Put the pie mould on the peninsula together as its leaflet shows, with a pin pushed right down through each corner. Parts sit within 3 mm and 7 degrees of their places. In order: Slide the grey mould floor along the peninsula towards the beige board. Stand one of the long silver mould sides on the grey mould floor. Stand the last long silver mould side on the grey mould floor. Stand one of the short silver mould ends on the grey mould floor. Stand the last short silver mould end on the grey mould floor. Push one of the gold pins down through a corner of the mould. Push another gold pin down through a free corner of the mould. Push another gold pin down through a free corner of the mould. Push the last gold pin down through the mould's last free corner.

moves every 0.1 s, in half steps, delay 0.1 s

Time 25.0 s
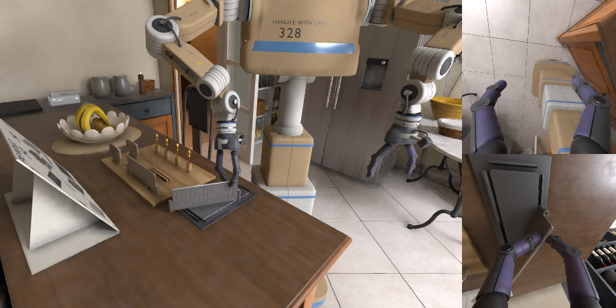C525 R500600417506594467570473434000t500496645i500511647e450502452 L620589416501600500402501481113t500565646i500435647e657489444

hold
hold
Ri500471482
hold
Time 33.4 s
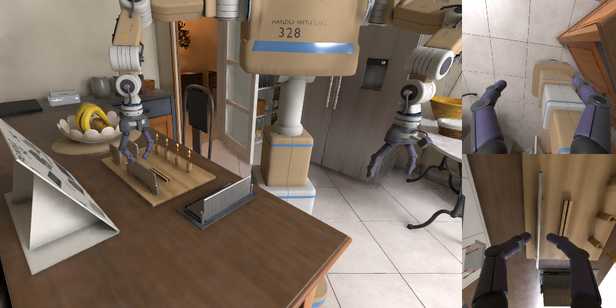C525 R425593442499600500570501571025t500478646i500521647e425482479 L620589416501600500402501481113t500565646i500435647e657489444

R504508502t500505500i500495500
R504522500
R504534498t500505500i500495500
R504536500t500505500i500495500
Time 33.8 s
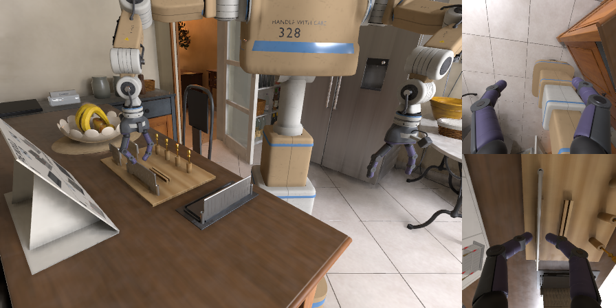C525 R425596442499600500570501571019t500482646i500518647e426483478 L620589416501600500402501481113t500565646i500435647e657489444

R504530502t500505500i500495500
R502518502t500505500i500495500
R502508504t500505500i500495500
Rt500505500i500495500
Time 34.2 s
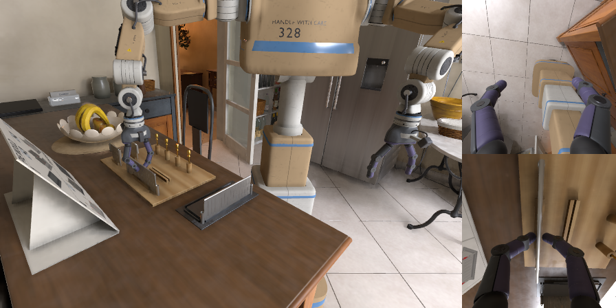C525 R425603442499600500570501571008t500488646i500512647e428487474 L620589416501600500402501481113t500565646i500435647e657489444

Rt500505500i500495500
Rt500505500i500495500
Rt500503498i500494497
Rt500509495i500485492
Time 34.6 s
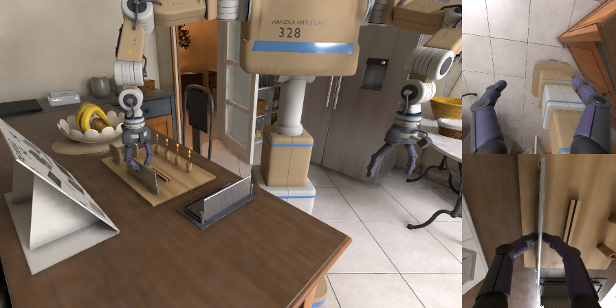C525 R426603442499600500570501571000t500492647i500509648e428487474 L620589416501600500402501481113t500565646i500435647e657489444

Rt500514492i500477487
Rt500515492i500478487
Rt500515492i500477488
R502492502
R502478502i500478488
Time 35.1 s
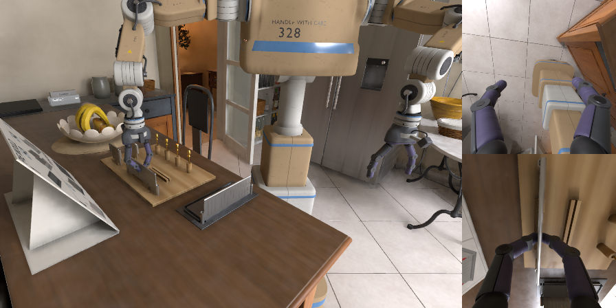C525 R426603442499600500570501571000t500493645i500507646e428487474 L620589416501600500402501481113t500565646i500435647e657489444

R500462502
R500444502
R500430502
R500422502
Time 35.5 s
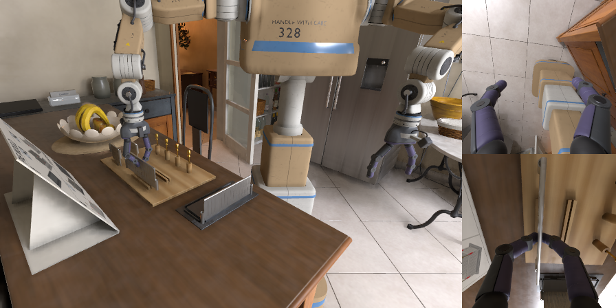C525 R425597442499600499570501571000t500493645i500507646e426484477 L620589416501600500402501481113t500565646i500435647e657489444

R502422502
R504438502
R502454502
R502474502
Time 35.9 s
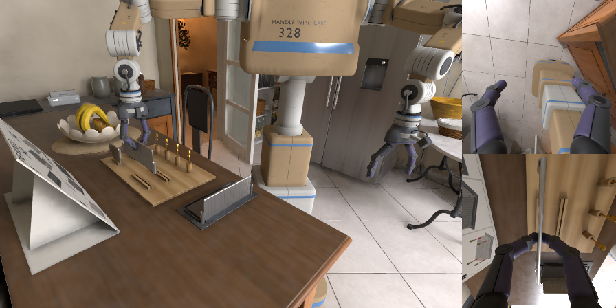C525 R425582442499600499570502571000t500493645i500507646e423479485 L620589416501600500402501481113t500565646i500435647e657489444

hold
hold
hold
R520492498500512500500
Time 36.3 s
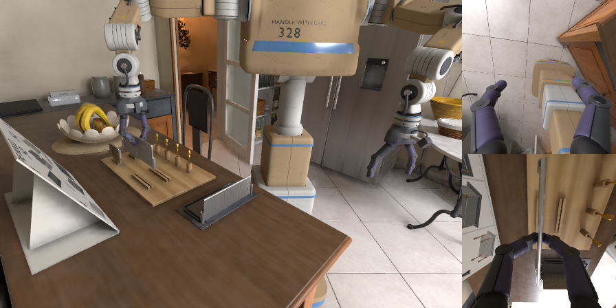C525 R425579442499600499570501571000t500493645i500507646e423478486 L620589416501600500402501481113t500565646i500435647e657489444

R536488493500526500500
R546488491500532500500
R550490491500536500500
R552492491498538498500
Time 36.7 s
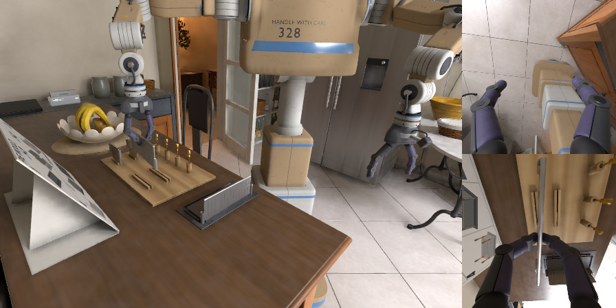C525 R431578440499600500580501560000t500493645i500507646e424478484 L620589416501600500402501481113t500565646i500435647e657489444

R552496489498538498500
R554496489500538498500
R554494489500538498500
R554494489500538500500
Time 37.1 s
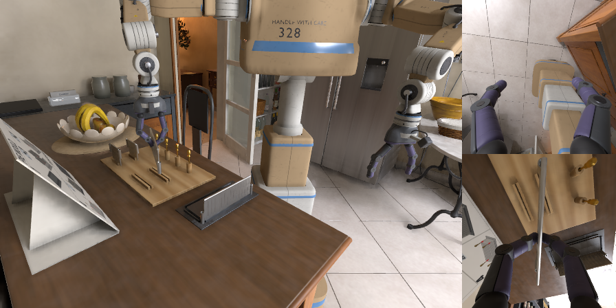C525 R442578437499600499594501535000t500493645i500507646e425478480 L620589416501600500402501481113t500565646i500435647e657489444

R554494487500536500500
R554494487498536498500
R554496489498538498500
R554496491500538498500
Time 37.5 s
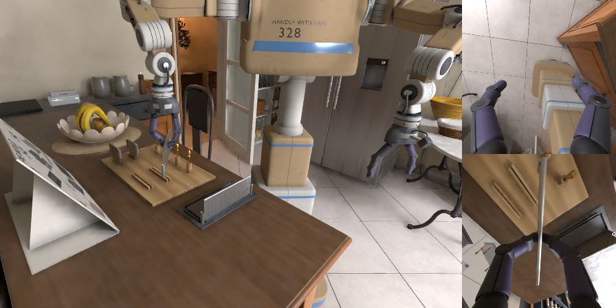C525 R453577434499600499600501509000t500493645i500507646e428479473 L620589416501600500402501481113t500565646i500435647e657489444

R554496489500538498500
R554496489500538498500e521500462
R554496489500538498500e525502459
R554496491498538498500e527502459
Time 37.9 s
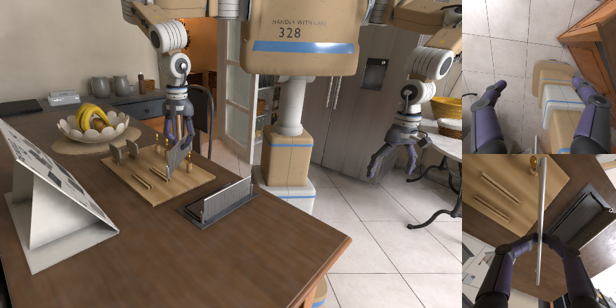C525 R464578432500600499598500481000t500493645i500507646e432480466 L620589416501600500402501481113t500565646i500435647e657489444

R554496491498538498500e529508461
R552494489500538498500e529510463
R552496489500538498500e533510461
R552502491500538498500e535510461
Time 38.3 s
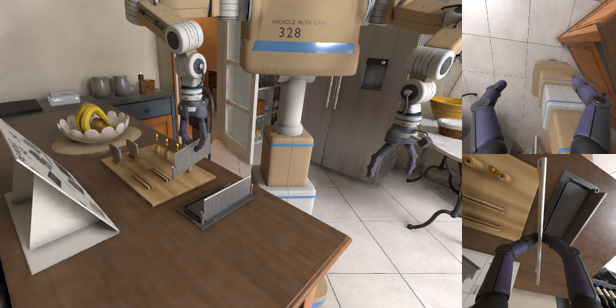C525 R475577429501600498589499455000t500493645i500507646e437481458 L620588416501600500402501481113t500565646i500435647e657489444

R552510493500536498500
R540530495498528498500
R526552497498518500500
R512566502500510500500
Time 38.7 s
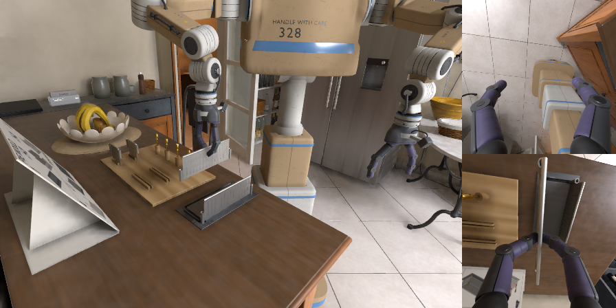C525 R485581426501600498575497434000t500493645i500507646e443485452 L620589416501600500402501481113t500565646i500435647e657489444

R504566502
R500560502
R500544502
R500526502
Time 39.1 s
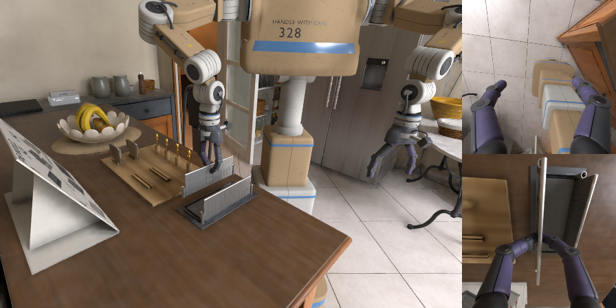C525 R487596426501600498572498431000t500493645i500507646e448493450 L620589416501600500402501481113t500565646i500435647e657489444

R502510502
R502502502
hold
hold
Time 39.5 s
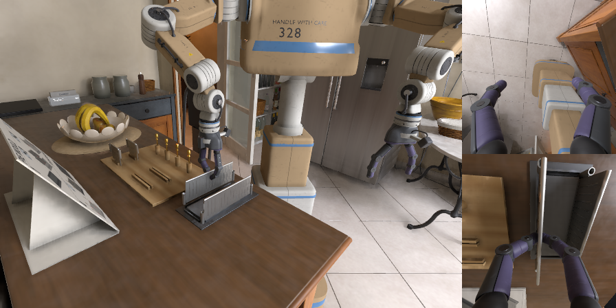C525 R487600426501600498572498431000t500493645i500507646e449496450 L620589416501600500402501481113t500565646i500435647e657489444

hold
R500500502498500498500
R500508502
R500512502500500498500
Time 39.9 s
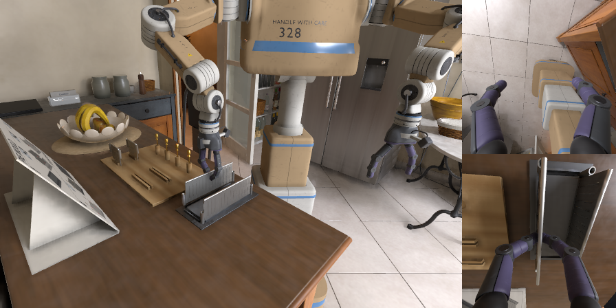C525 R486601426502600497572497431000t500493645i500507646e448496451 L620589416501600500402501481113t500565646i500435647e657489444

R500514502
R502514502
R502510502e510502492
R502506504
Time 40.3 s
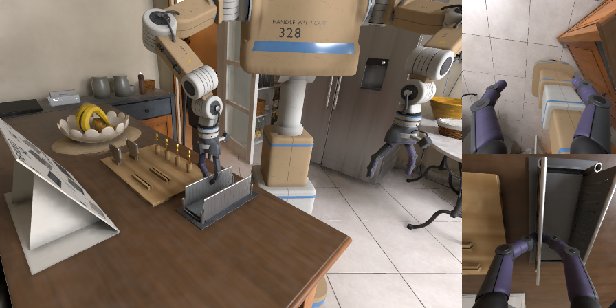C525 R486604426503600498572496431000t500493645i500507646e449498451 L620589416501600500402501481113t500565646i500435647e657489444

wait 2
Rt500511495i500483491
R500496502t500504498i500494497
Rt500499500i500501500
Rt500497500i500503500
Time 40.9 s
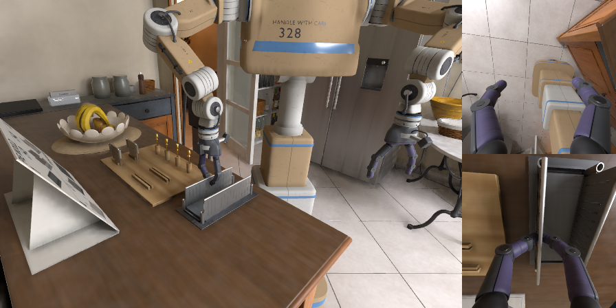C525 R486605426503600498572496431000t500493645i500508646e450498450 L620589416501600500402501481113t500565646i500435647e657489443

Rt500495500i500504500
Rt500485500i500514500
hold
Rt500491500i500509500
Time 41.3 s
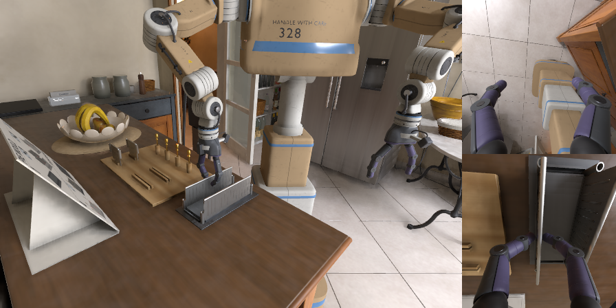C525 R486605426503600498572496431017t500482646i500516646e450498450 L620589416501600500402501481113t500565646i500435647e657489443

Rt500498500
R500498504
hold
hold
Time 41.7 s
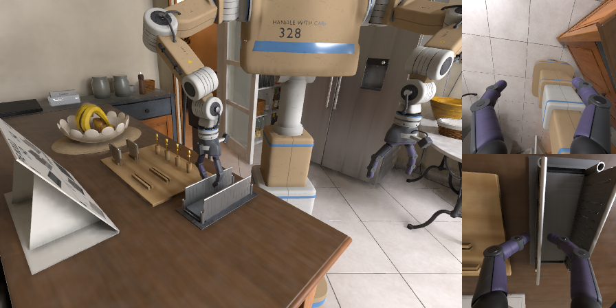C525 R486605426503600498572496431027t500477646i500522646e450498450 L620589416501600500402501481113t500565646i500435647e657489444

R502496502
hold
R502484502t500502500i500497499
R502464502t500505499i500492498
R500438504t500501500i500497500
R494416506500496500500i500502501
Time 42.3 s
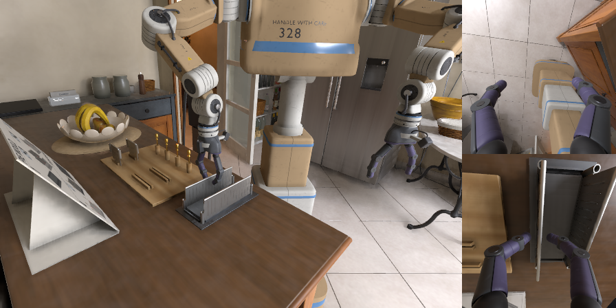C525 R486602426503600497572496431023t500479646i500519646e448496451 L620589416501600500402501481113t500565646i500435647e657489444

R474420517500488500500t500498501
R449450533500476502500
R429476544502466502500
R421492546502462502500
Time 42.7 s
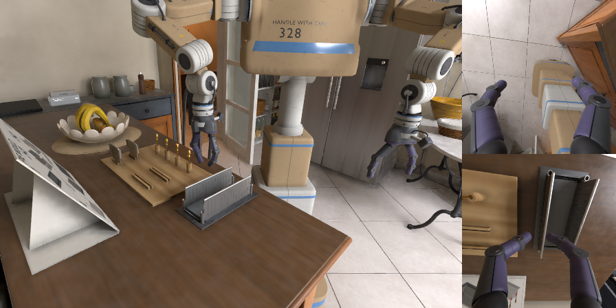C525 R481588429503600497578496438025t500479646i500520647e440488456 L620589416501600500402501481113t500565646i500435647e657489444

R421498546500462502500
R423498550500464502500
R425498550500464504500
R427498550500462504500
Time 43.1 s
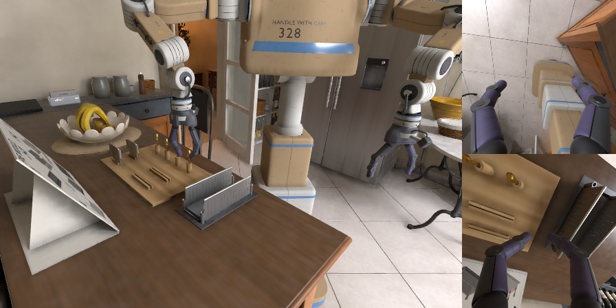C525 R463587439502600498592497462025t500479646i500521647e430484470 L620589416501600500402501481113t500565646i500435647e657489444

R429496550500462502500
R429494556500462502500
R429496558500462502500
R431498558500462502500
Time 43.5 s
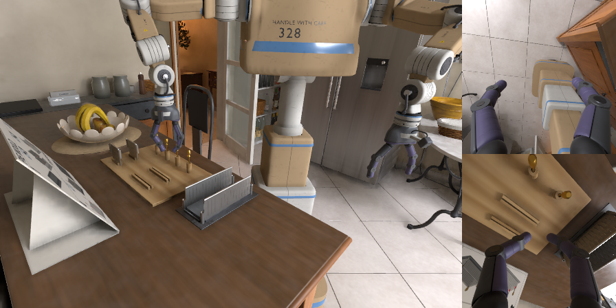C525 R448587449501600498599499488025t500479646i500521647e423481486 L620589416501600500402501481113t500565646i500435647e657489444

R431498556500462502500
R433498556500462502500
R431498560500462502500
R433498562500462502500e499490552
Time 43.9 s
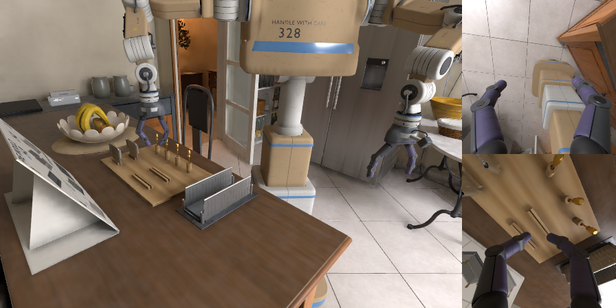C525 R433587461501600499599499516025t500479646i500521647e421478499 L620589416501600500402501481113t500565646i500435647e657489444

R433498564500462504500e501492550 Le498502500
R435496561500462502500e503492542
R439496561500462502500e503488534
R439496565502462502500e503488530
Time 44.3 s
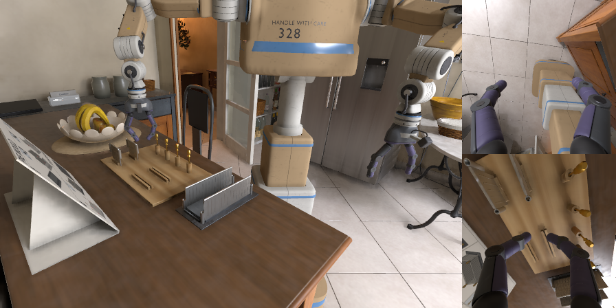C525 R418587473500600499591500542025t500479646i500521647e421475510 L620588416501600500402501481113t500565646i500435647e657489444

R441498567502462502500
R443502565500464502500
R453512553500470502500
R473524533500482502500
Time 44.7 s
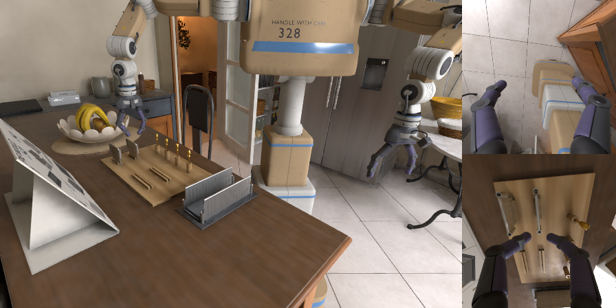C525 R405588486500600500576501565025t500479646i500521647e422473515 L620589416501600500402501481113t500565646i500435647e657489444

R490526514500492502500
R500516506
R502506504
hold
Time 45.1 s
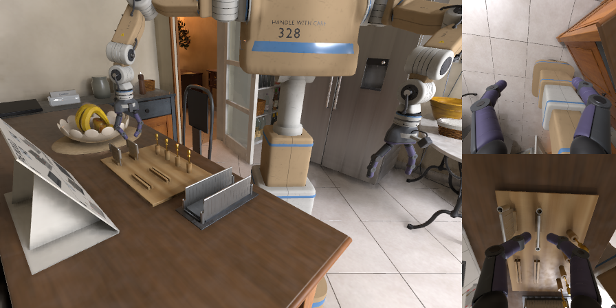C525 R401593491499600500570501571025t500479646i500521647e422474512 L620589416501600500402501481113t500565646i500435647e657489444

hold
hold
R500510500t500505500i500495500e495504474
R500526500e497510456
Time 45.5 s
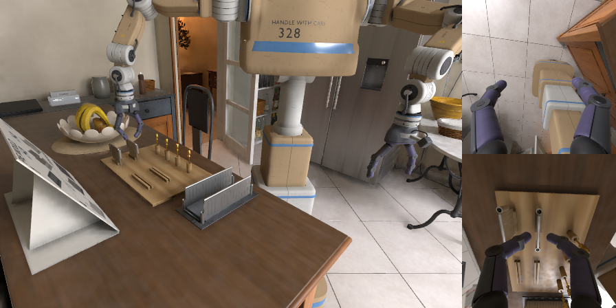C525 R401593491499600500570501571025t500479646i500521647e421475512 L620589416501600500402501481113t500565646i500435647e657489444

R502536500t500505500i500495500e497520448
R502536500t500505500i500495500
R502528502t500505500i500495500
R502518504498498500500t500505500i500495500
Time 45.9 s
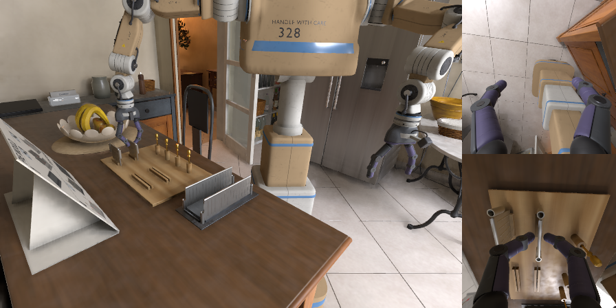C525 R401601490499600500570501571012t500486646i500515647e421478503 L620589416501600500402501481113t500565646i500435647e657489444

R502508504t500505500i500495500
Rt500505500i500495500
Rt500505500i500495500
Rt500504500i500494500
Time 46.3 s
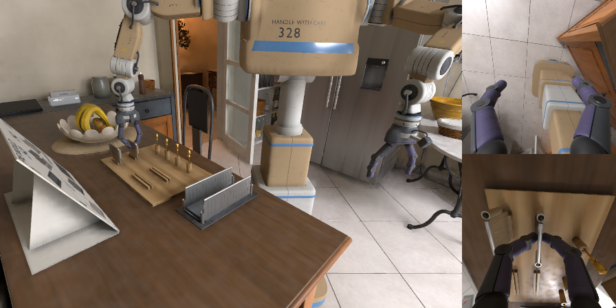C525 R401603490499600499570501572001t500491646i500509647e421480500 L620589416501600500402501481113t500565646i500435647e657489444

Rt500505497i500491496
Rt500511494i500483491
Rt500516491i500476486
Ri500478487
Rt500516492i500477487
R504494502
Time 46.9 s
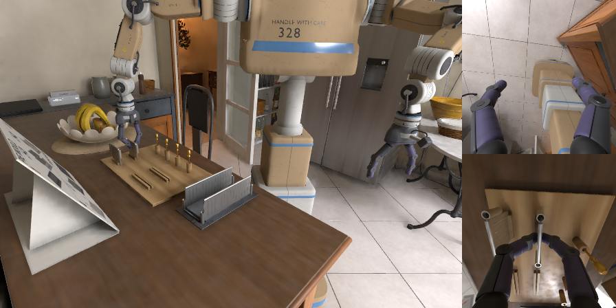C525 R401603490499600499570501572000t500493646i500507646e421480500 L620589416501600500402501481113t500565646i500435647e657489444

R504480502
R502460502e499472526 Le496502498
R500436502e499456538 Le496500498
R500424502
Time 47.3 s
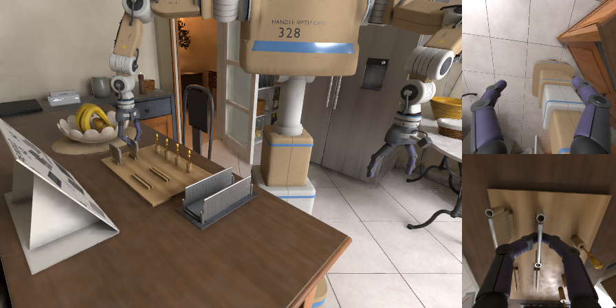C525 R401600490499600499570501572000t500493646i500507646e421477503 L620589416501600500402501481113t500565646i500435647e657489444

R504432500500500500500
R504446500
R504470502
R502488502
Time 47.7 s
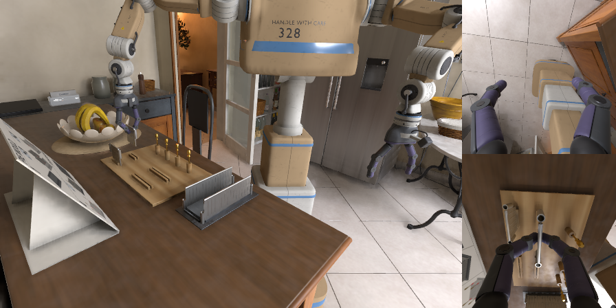C525 R401586490498600499570502572000t500493646i500507646e422468512 L620589416501600500402501481113t500565646i500435647e657489444

hold
hold
hold
hold
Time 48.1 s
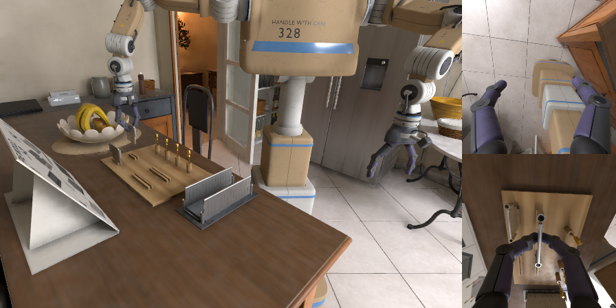C525 R401585490499600500570501572000t500493646i500507646e422467512 L620589416501600500402501481113t500565646i500435647e657489444

hold
R504498502
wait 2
R502496502
hold
R508492492
R517486474
